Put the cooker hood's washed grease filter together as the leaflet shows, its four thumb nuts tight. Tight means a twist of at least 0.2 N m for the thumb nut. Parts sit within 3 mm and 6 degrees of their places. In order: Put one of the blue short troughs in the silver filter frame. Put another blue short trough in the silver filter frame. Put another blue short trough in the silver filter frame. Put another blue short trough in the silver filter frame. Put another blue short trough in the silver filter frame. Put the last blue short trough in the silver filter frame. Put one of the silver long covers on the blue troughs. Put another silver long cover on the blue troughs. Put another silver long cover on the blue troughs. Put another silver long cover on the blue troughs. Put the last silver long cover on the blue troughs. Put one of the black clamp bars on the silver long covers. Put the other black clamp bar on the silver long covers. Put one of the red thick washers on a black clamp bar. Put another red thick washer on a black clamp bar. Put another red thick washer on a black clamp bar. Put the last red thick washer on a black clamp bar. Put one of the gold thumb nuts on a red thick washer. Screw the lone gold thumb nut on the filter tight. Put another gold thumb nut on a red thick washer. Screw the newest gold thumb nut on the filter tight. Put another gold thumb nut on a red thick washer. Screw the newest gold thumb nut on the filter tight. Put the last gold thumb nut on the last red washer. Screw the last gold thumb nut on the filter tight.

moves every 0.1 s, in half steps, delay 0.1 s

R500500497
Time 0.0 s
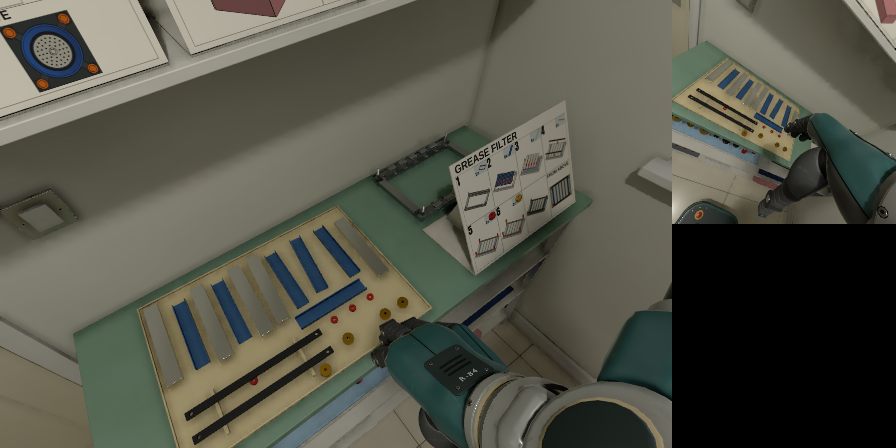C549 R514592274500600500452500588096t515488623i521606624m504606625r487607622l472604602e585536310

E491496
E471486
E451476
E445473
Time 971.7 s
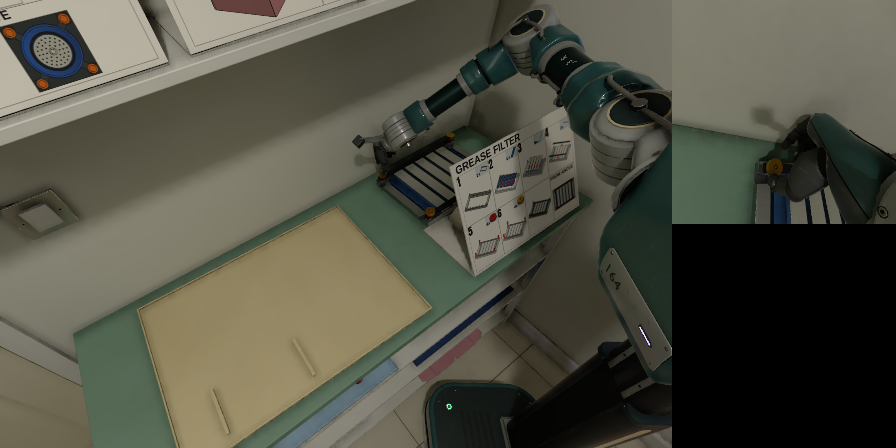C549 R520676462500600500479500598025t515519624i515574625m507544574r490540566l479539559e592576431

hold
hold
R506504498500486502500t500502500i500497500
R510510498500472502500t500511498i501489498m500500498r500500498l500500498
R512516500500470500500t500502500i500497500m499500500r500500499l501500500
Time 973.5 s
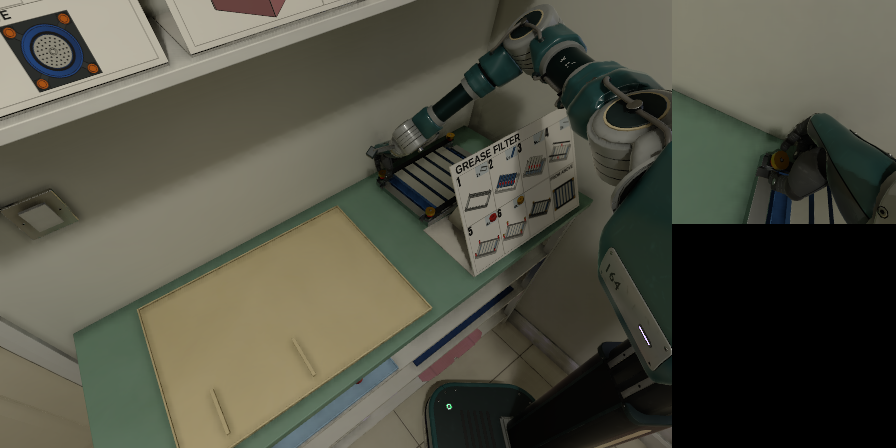C549 R522683462500600500458500591019t515523624i515571625m506544574r490540566l479539560e592576431

Rt500504500i500496500
Ri500496500
Rt500503500i500496500
Rt500498500i500496500
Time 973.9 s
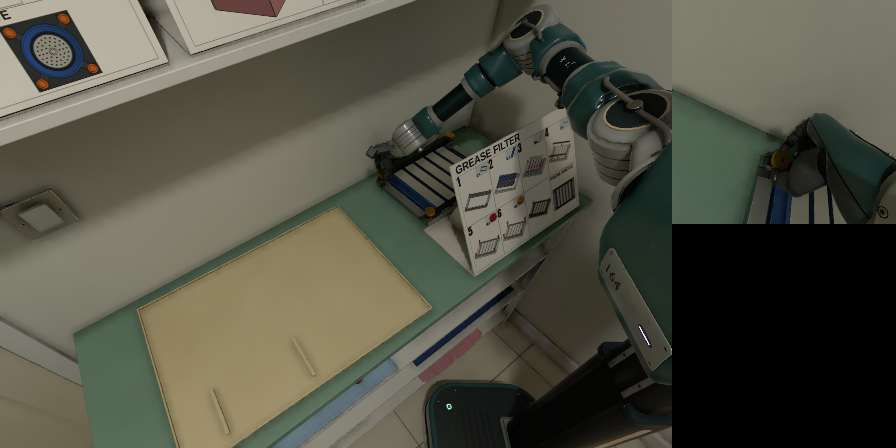C549 R522683462500600500458500591013t515527624i515566625m506544574r490540566l479539560e592576431

Rt500498500i500495500
Rt500506499i500495499
Rt501518496i502485495m500500498r500500498l500500498
Rt503528490i505475489m500500497r500500497l501500497
R502498498t503529489i505473488m500500497
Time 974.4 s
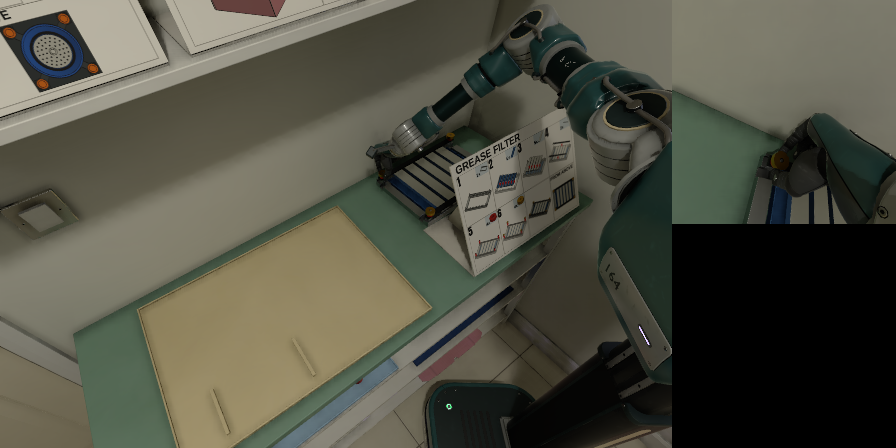C549 R522683462500600500458500591011t515528624i515563625m506544573r490540566l479539559e592576431

Rt502529489i502472487m500500497r500500497l501501497
Rt503529489m500500497r500500497
Rm500500497l500500498
Rt506529489m500500497r500500497l500500498
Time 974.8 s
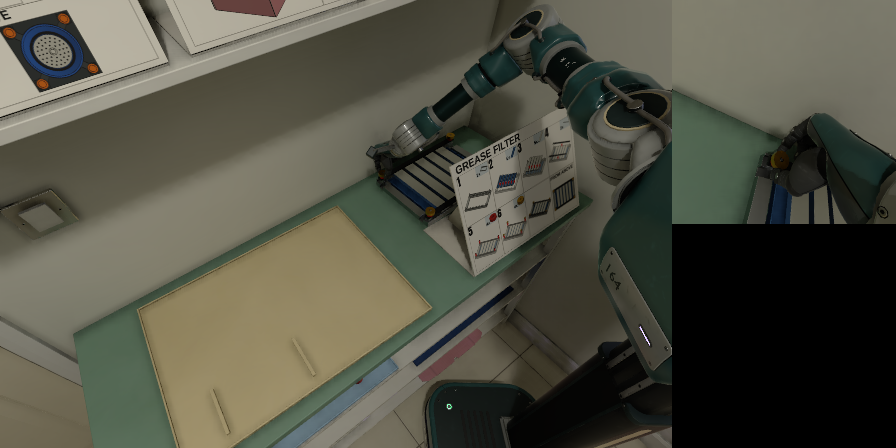C549 R522683462500600500458500591009t513529624i518562625m506544569r490540562l479540555e592576431

hold
R502498498502502500500t507529489m500500497r500501497l500501498
R502498498502508500500
R502498498500512500500m500500497l500501498
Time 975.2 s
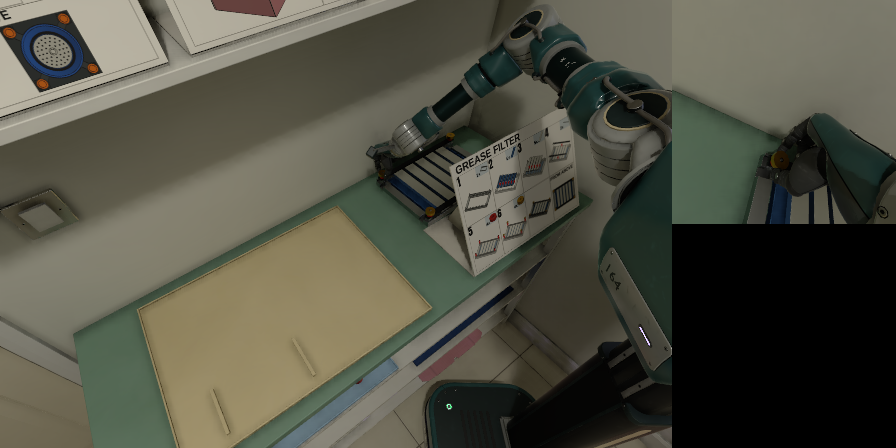C549 R522683462500600500459500591009t514529624i518562625m507544566r490540559l479540553e592576431

R500498498500514500500t507529489i502473488m500501498r499501498
R500498498500514500500
R502498498500514500500t509530489m500501499r499501499l500501499
R502498498500514500500
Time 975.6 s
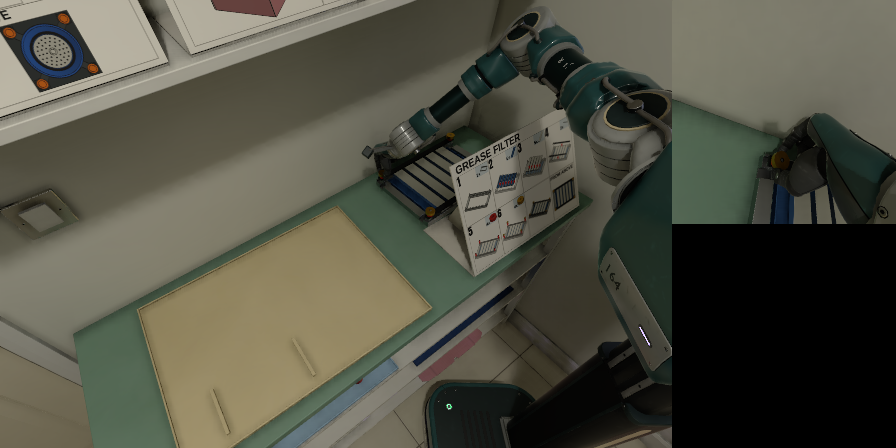C549 R522683462500600500467500595009t513529624i517562625m506545563r490542556l479541551e591577431

R502498498500514500500
R502498498500514500500
R502498498502514500500t512530488r500501500
R502498498502512500500
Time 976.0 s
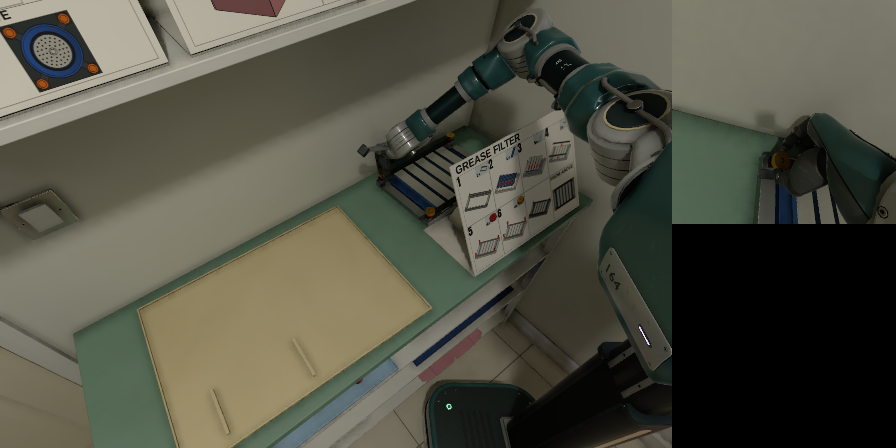C549 R522683462500600500477500597009t512529624i517562625m506545563r490542556l478542551e590578431

R502498500500508500500
R502498500500506500500
R502498498500506500500
R502498498500506500500t513530488i503474489
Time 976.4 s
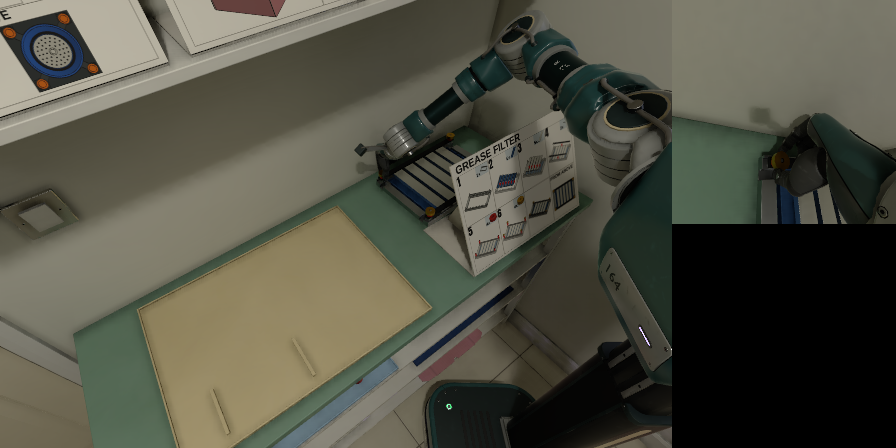C549 R522683462500600500483500598010t512529624i517562625m506545563r490543556l478542551e588579431

R502498498500506500500
Rt514531488
R502498498500504502500
R502498498500506502500
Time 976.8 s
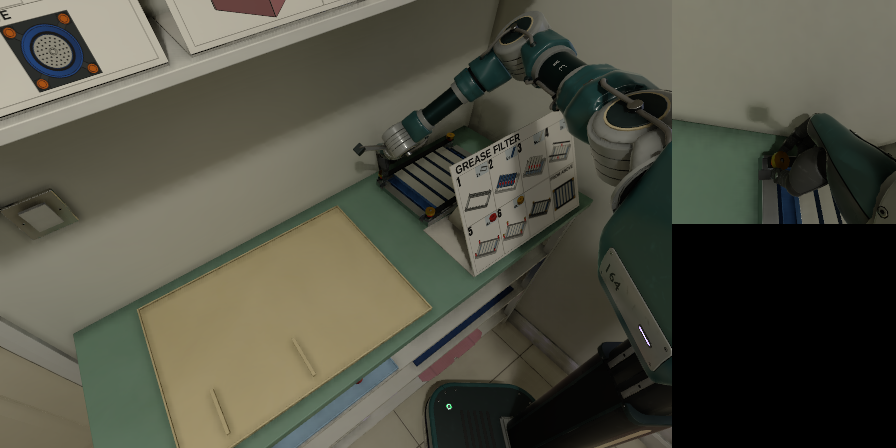C549 R522683462500600500486500599010t514529624i516562625m507545562r490543556l478542551e588579431

R502498498502506500500
R502498498502506500500
R502498498500506500500
R500498498500506500500
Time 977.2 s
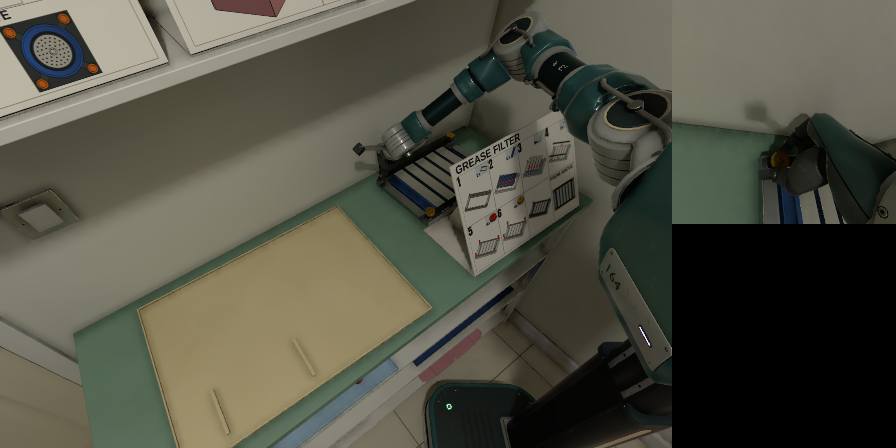C549 R522683462500600500489500599010t517529624i516562625m507545562r490543556l478542551e588579431

R500498498500506500500t508530487i505475489
R500498498500506500500
R502498498500506500500
hold
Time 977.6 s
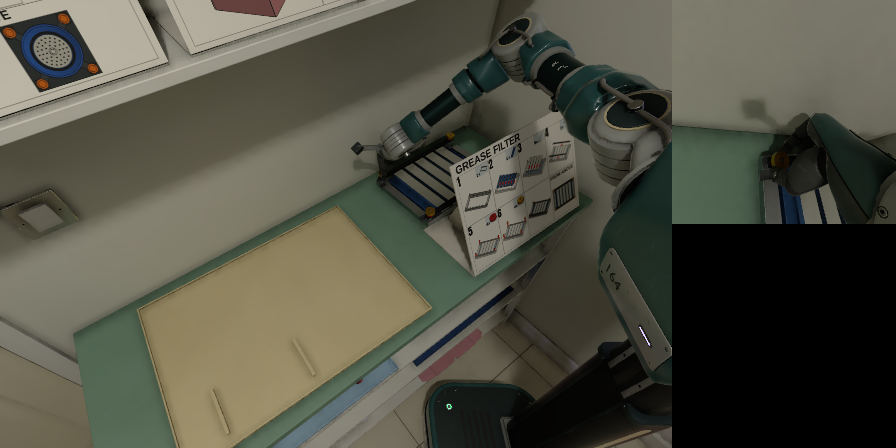C549 R522683462500600500492500600010t517529624i515562625m507545562r490543556l478542551e587579431

R502498500500506500500
R502498500500508500500
R502498500502512500500
R502498498502510500500
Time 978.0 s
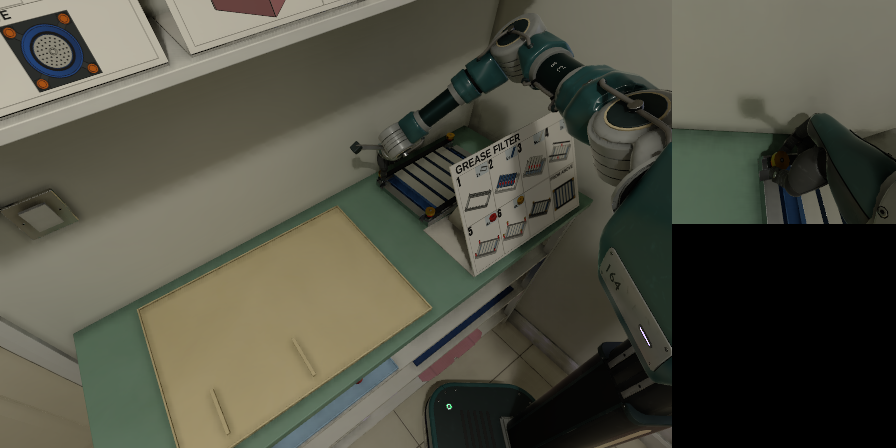C549 R522683462500600500496500600010t517529624i515562625m507545562r490543556l478542551e586580431

R502498498500506500500
Rt507530488
hold
hold
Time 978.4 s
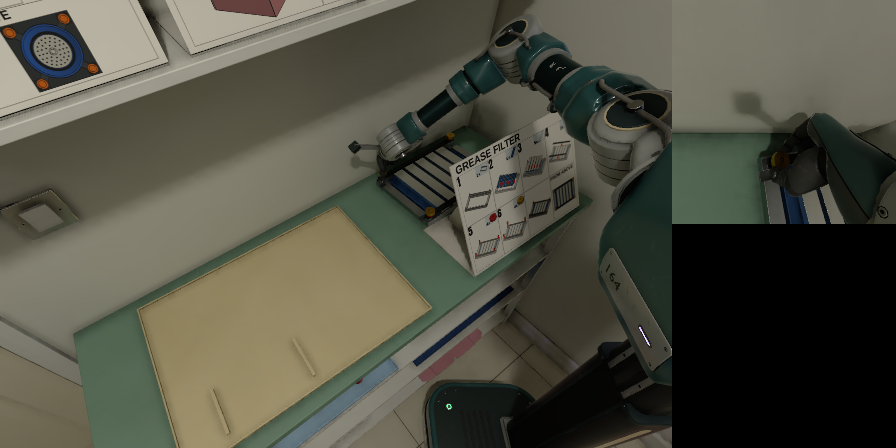C549 R522683462500600500500500600010t517529624i516562625m507545562r490543556l478542551e586580431

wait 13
Rt506530488i504474489
hold
R502498500500502500500
R500496500500508500500
R500496498500512500500
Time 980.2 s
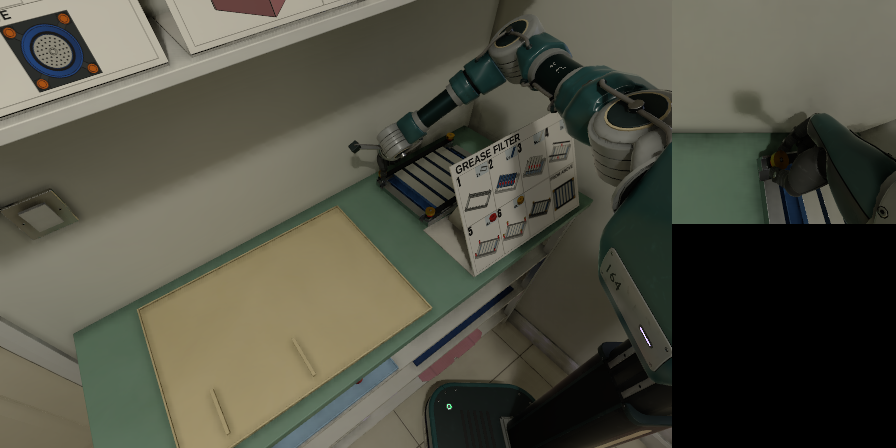C549 R523683462500600500501500600010t517529624i518562625m507545562r490543556l478542551e586580431

R500498498500512500500
R500498498500512500500
R500496500502512500500
R500496500502512500500
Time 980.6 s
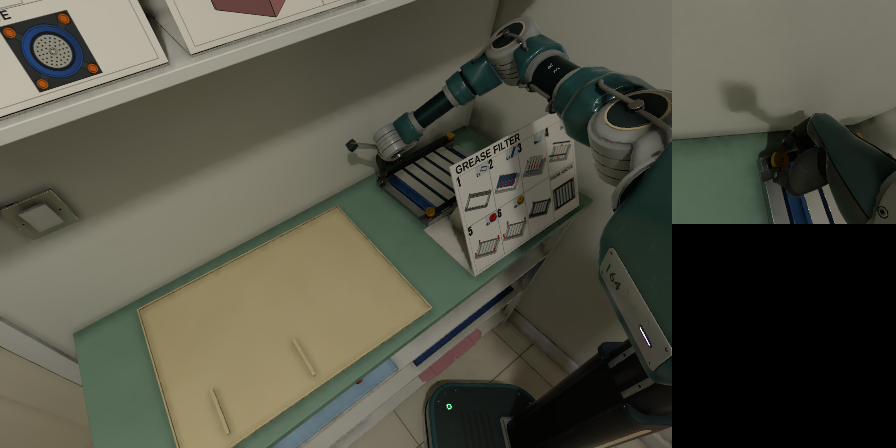C549 R522683462500600500510500600010t515529624i518562625m507545562r490543556l478542551e584581431

R500496500500514502500
R502498500500514502500t509530488
R502498500500512500500
R502496500500512500500
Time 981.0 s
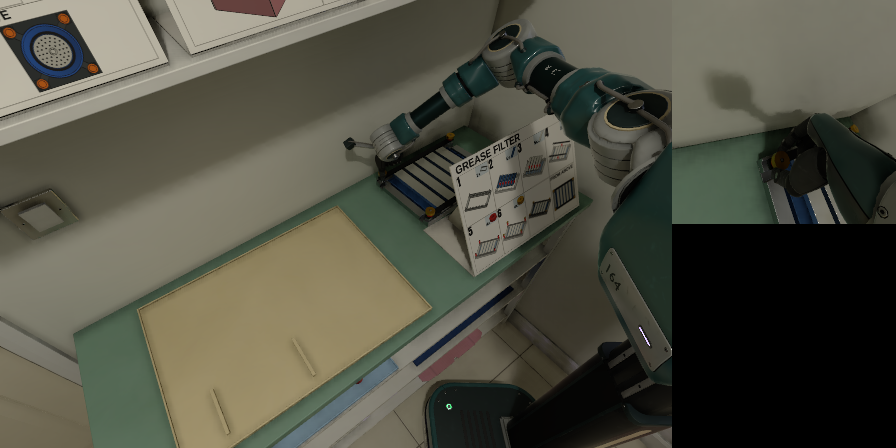C549 R522683462500600500518500598010t514529624i519562625m507545562r490543556l478542551e583582430

R500498500500514500500t511530488
R500498500500512500500
R502496500500508500500t513531487
hold
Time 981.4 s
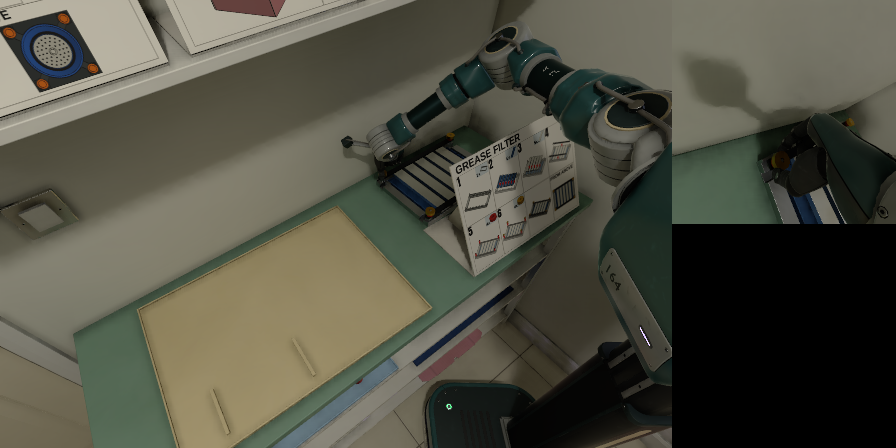C549 R522683462500600500526500597009t513529624i519562625m507545562r490543556l478542551e581583430

hold
hold
hold
Rt514531487
hold
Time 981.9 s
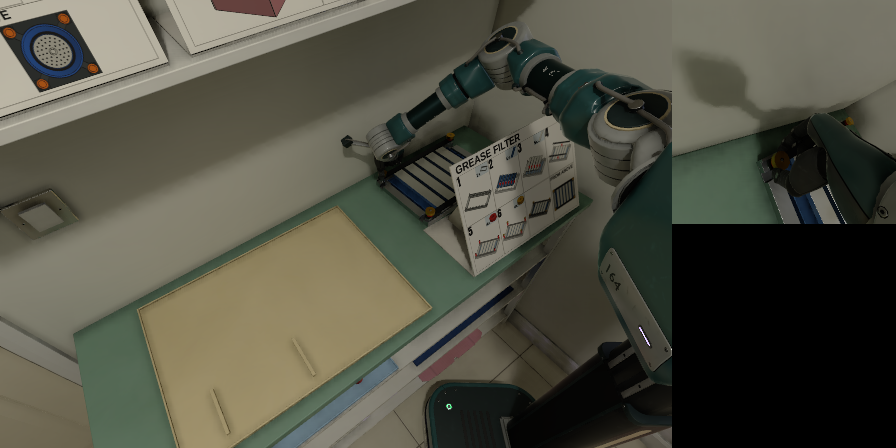C549 R522683462500600500526500597010t513529624i519562625m507545562r490543556l478542551e581583430

hold
R500498500
hold
Rt514531487
hold
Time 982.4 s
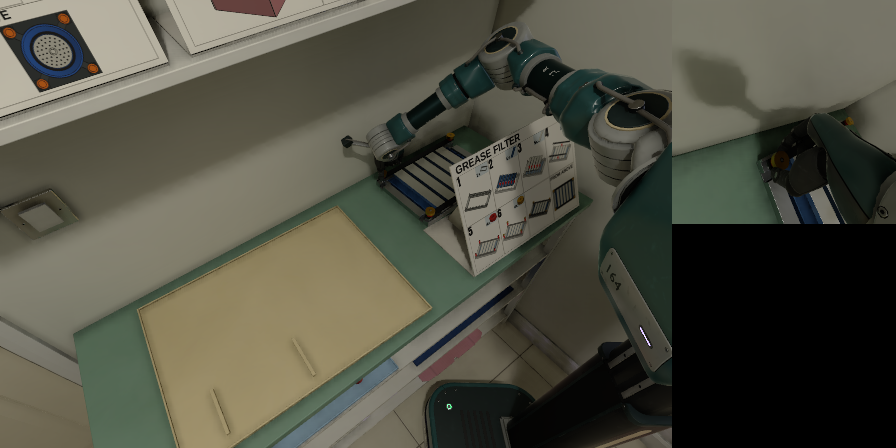C549 R522683462500600500526500596010t515529624i519562625m507545562r490543556l478542551e581583430

hold
hold
hold
hold
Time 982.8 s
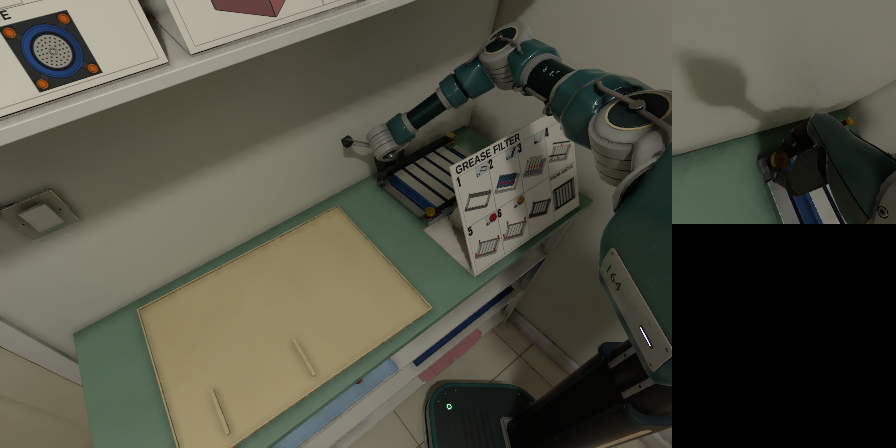C549 R523683462500600500526500596010t516529624i519562625m507545562r490543556l478542551e581583430

hold
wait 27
R498498500500504500500
R498498500500508500500
R496498500502508500500
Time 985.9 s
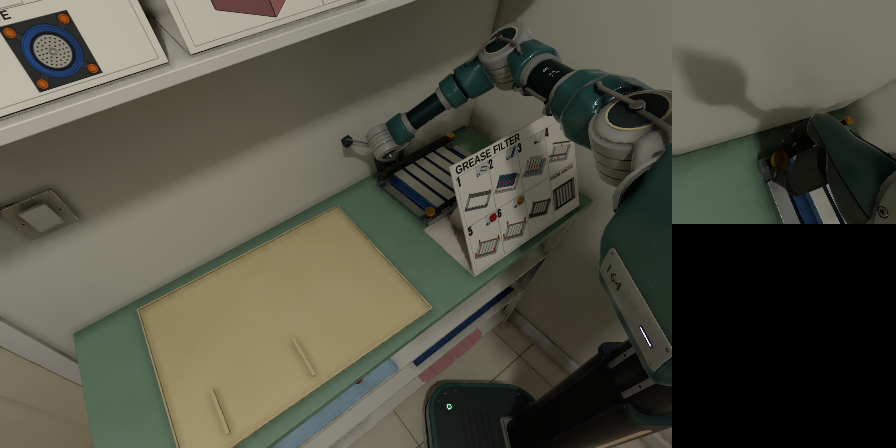C549 R523683462500600500527500596010t516529624i519562625m507545562r490543556l478542551e581583430

R496498500502508502500
R498498500500510502500
R498498500500512500500e486498496
R498496500500512500500
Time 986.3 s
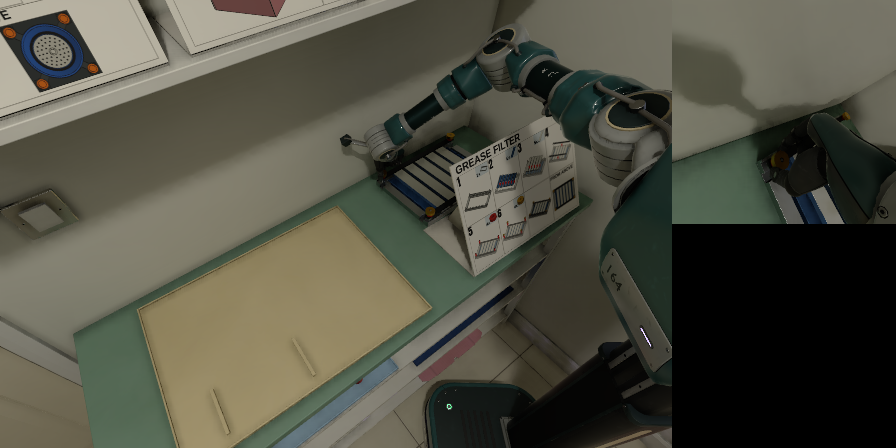C549 R522683462500600500533500594010t517529624i519562625m507545562r490543556l478542551e580583430

R498496500500510500500
R498496500500510500500
R498496500500510502500
R498496500500508502500
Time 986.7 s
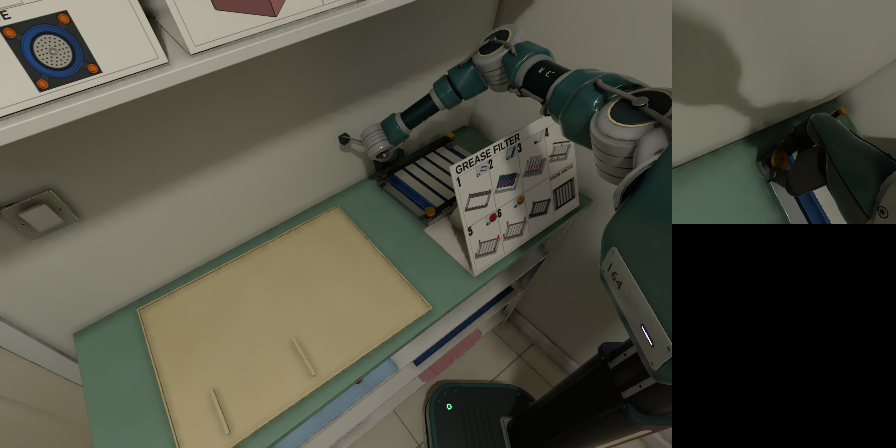C549 R522683462501600500539500592010t517529624i519562625m507545562r490543556l478542551e578583429

hold
hold
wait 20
R502498498500500500500
hold
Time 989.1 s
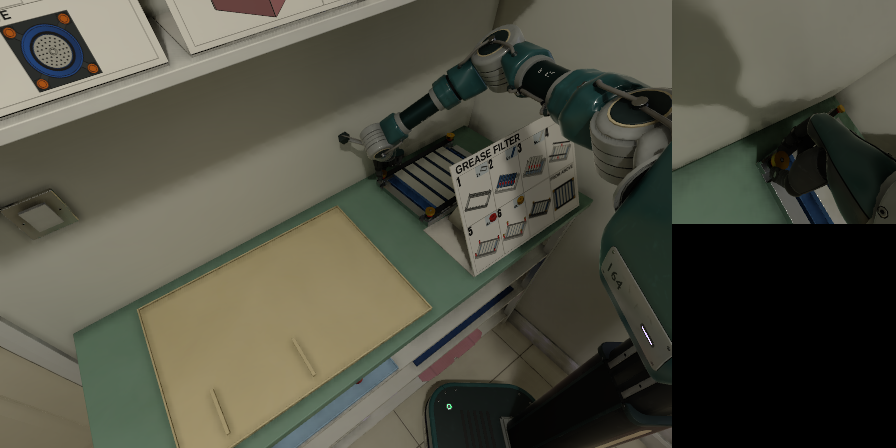C549 R522683462500600500541500591010t517529624i519562625m507545562r490543556l478542551e577583429

hold
hold
R502498498500500500500
hold
hold
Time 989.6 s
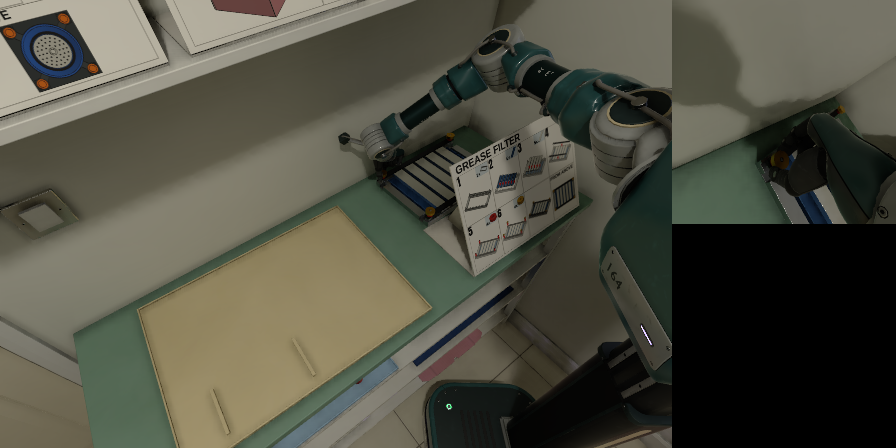C549 R523683462501600500540500592010t518529624i519562625m507545562r490543556l478542551e577583429

hold
Rt510528489
Rt505513496i500489496
Rt500499500i500501500
hold
Rt501499500i500501500
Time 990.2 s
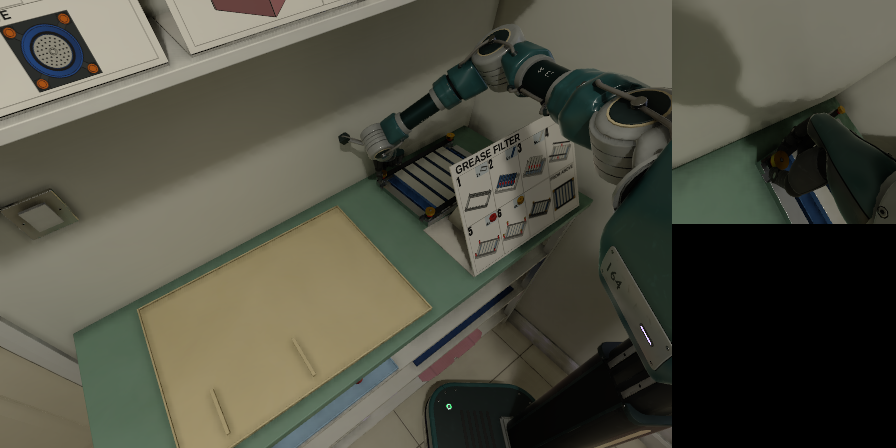C549 R522683462501600500540500592013t517527624i518564626m507545562r490543556l478542551e578583429

Rt501499500i500502500
Rt501497500i500504500
Rt500493500i499508500m500499505r500499502l500498503
Rt498495500i498506500m500498507r500498506l500499503
Ri498504500m500499508r500499504l501498506
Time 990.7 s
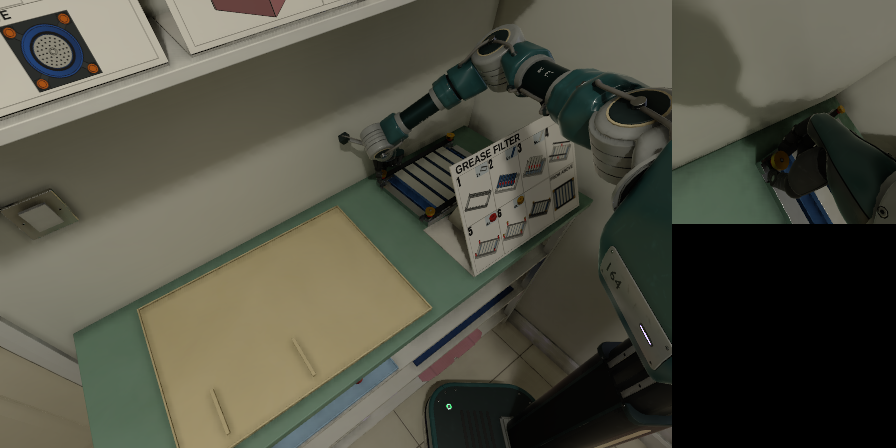C549 R522683462501600500540500592018t518523624i518568626m507545563r490542557l478542551e578583429

Rt498500500i498501500m500500506r500499503l501499503
R500498498500498500500m500500505r500500502l500500502
R498498500502494502500i499500500l500500502
R498498500502490502500r500500502
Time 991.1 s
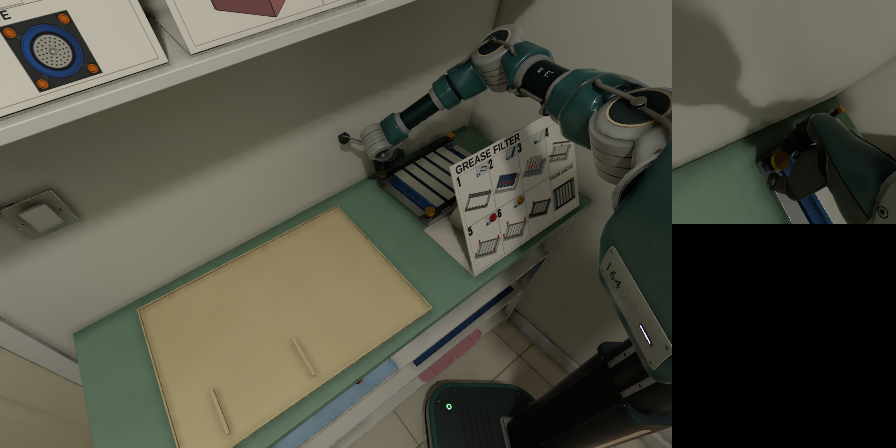C549 R522683462501600500540500592022t516520624i516572626m507544573r490541562l478540556e578583429

R500498498500488500500r500500502
R502496498500490500500r500500502l500500501
Rr500500502l500500501
hold
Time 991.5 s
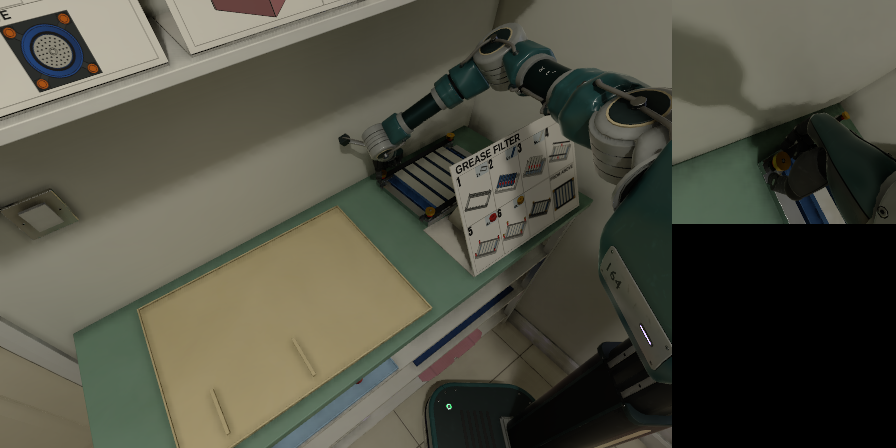C549 R522683462500600500533500594022t515521624i515572626m507543574r490541564l478540558e579583429

hold
R502500496500492500500r500500501l501499501
R504500496500484500500
R506498498500474500500
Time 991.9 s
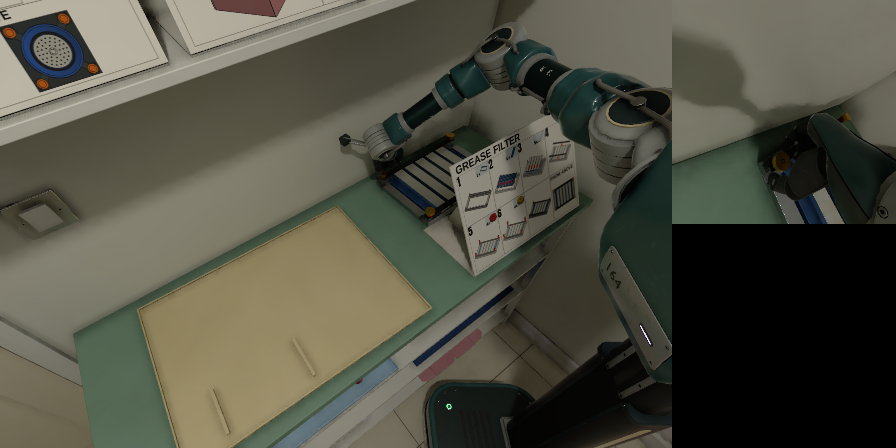C549 R522683462500600500530500595022t515521624i515572626m507543574r490541565l478540559e579582430

R504498498500466500500
R502498496500462500500
R502498498500462500500
R502498498500460502500
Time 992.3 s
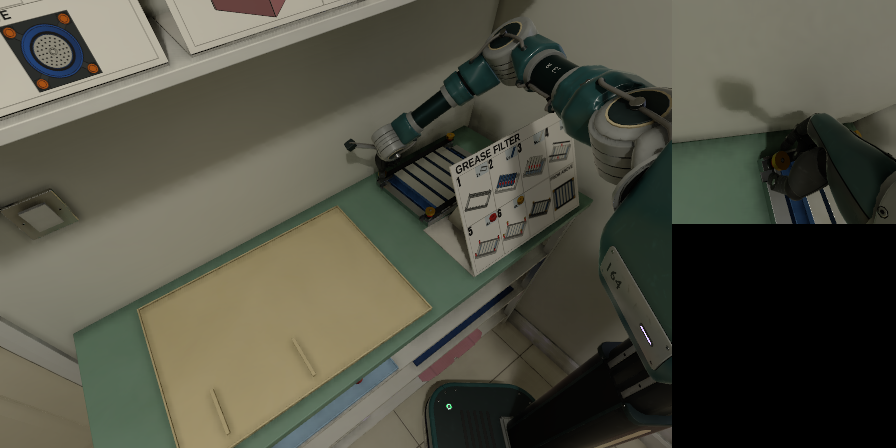C549 R522683462500600500508500600022t515521624i515572626m507543574r490541566l479539560e584580430

R504498498500460502500
R502498498500460500500
R502498498500462500500
R502498498500464502500
